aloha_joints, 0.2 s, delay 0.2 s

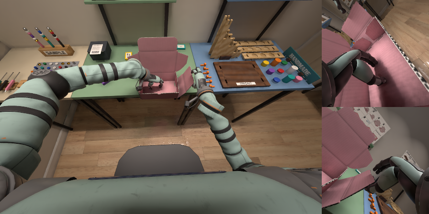R joints 6 20 -19 129 -9 -56 53, 490 -185 130, 71 1 -70, 70 1 72, 45, tips 12 10 104, 17 68 105, 3 67 105. L joints 75 36 -81 80 98 -42 -12, 528 7 15, 8 2 -100, -24 97 0, 44, tips 13 -11 105, 18 -67 105, 3 -68 105. Torso joints 241. Base. Camera 123 -4 546, 45 -2 -89, -4 -100 0
[1.304, 0.627, -1.410, 1.392, 1.706, -0.736, -0.207, 0.55, 0.013, -0.011, 0.105, 0.018, -0.067, 0.105, 0.003, -0.068, 0.105, 0.101, 0.347, -0.325, 2.258, -0.156, -0.971, 0.923, 0.56, 0.012, 0.010, 0.104, 0.017, 0.068, 0.105, 0.003, 0.067, 0.105, 0.241, 0.000, 0.000, 0.000]

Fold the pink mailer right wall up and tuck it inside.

[1.279, 0.618, -1.407, 1.371, 1.706, -0.719, -0.247, 0.56, 0.013, -0.010, 0.105, 0.018, -0.068, 0.105, 0.004, -0.068, 0.106, 0.235, 0.315, -0.388, 2.248, -0.002, -1.095, 0.861, 0.52, 0.013, 0.013, 0.104, 0.017, 0.069, 0.105, 0.004, 0.067, 0.105, 0.240, 0.000, 0.000, 0.000]
